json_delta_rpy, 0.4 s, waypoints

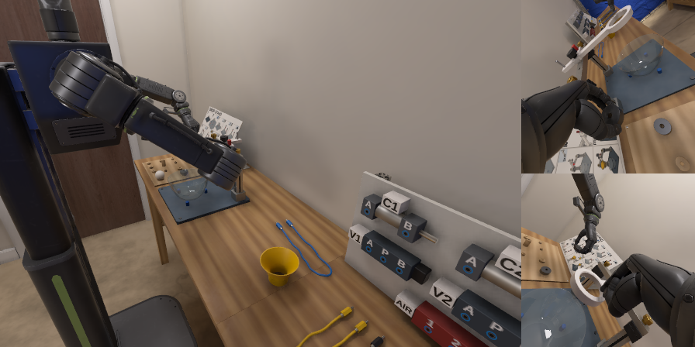R 343 122 245, 34 32 -88, 63 62 47, 0, tips 18 37 68, 14 40 105, 5 37 62, -9 34 56, -19 32 50. L 446 373 182, 0 1 -100, -24 97 1, 31, tips 13 -17 104, 20 -61 105, 5 -61 105, -8 -36 47, -18 -35 43. Base. Camera 59 -813 590, 50 75 -44, 83 -55 2

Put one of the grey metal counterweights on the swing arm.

{"right": {"position": {"x": 0.0, "y": -0.1, "z": 0.0}, "thumb": {"thumb_x": 0.1, "thumb_y": 0.4, "thumb_z": -0.5}, "index": {"index_x": -0.8, "index_y": 0.7, "index_z": 0.5}, "middle": {"middle_x": 0.0, "middle_y": 0.0, "middle_z": -0.1}, "ring": {"ring_x": 0.0, "ring_y": 0.0, "ring_z": -0.1}, "little": {"little_x": 0.1, "little_y": 0.1, "little_z": 0.8}}, "left": {"position": {"x": 66.3, "y": -113.0, "z": 95.3}, "rotation": {"roll": -0.3, "pitch": 0.1, "yaw": -0.1}, "grip": 0.20, "thumb": {"thumb_x": 1.2, "thumb_y": -21.5, "thumb_z": -6.1}, "index": {"index_x": -0.8, "index_y": 9.5, "index_z": -2.0}, "middle": {"middle_x": 0.0, "middle_y": 11.3, "middle_z": -3.8}, "ring": {"ring_x": -0.2, "ring_y": 0.0, "ring_z": 0.0}, "little": {"little_x": 0.6, "little_y": 0.8, "little_z": 0.7}}, "base": {"forward": 0.1, "left": 0.1, "turn_left": 0.0}}
